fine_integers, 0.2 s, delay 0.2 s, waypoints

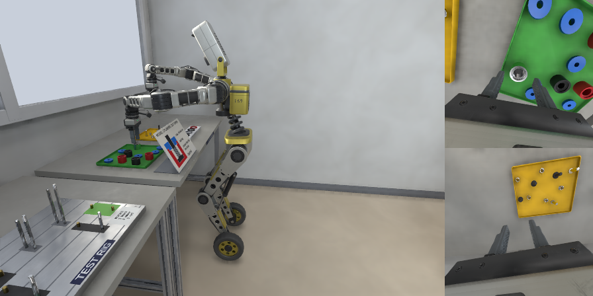R 528 -102 215, 0 0 -100, -9 100 0, 42. L 485 282 62, 0 0 -100, -17 99 0, 60. Base. Camera -151 1414 449, 12 -93 -34, -99 -13 0
52841,-10227,21472,-1380,31365,-50,4200,48476,28215,6199,-2621,31266,-39,5993,0,0,0

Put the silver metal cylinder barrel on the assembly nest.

52905,-10122,21443,-1250,31377,20,4000,48573,28206,5944,-2647,31247,-30,5765,-93,1,2
